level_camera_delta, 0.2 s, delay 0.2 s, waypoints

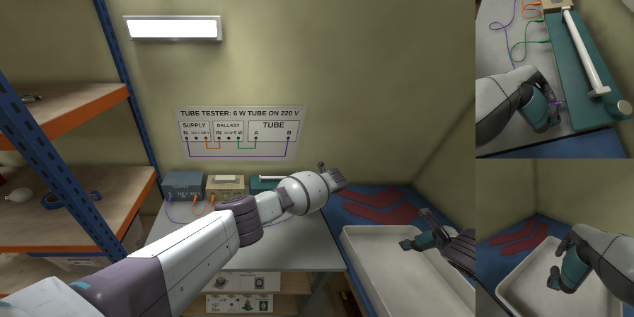R 565 556 319, -11 91 41, 96 0 27, 14, tips 24 34 133, 26 83 135, 9 54 92. L 341 701 628, 33 84 43, 91 -40 9, 0, tips 24 -43 133, 27 -69 136, 9 -56 79. Base. Head 17 35. Camera 736, 0 57 82, 100 0 0

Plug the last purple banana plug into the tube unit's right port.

R500500501500500500501t500499500i500501500m500500500 L499501510t504484492i504516490m500500501 B500500500
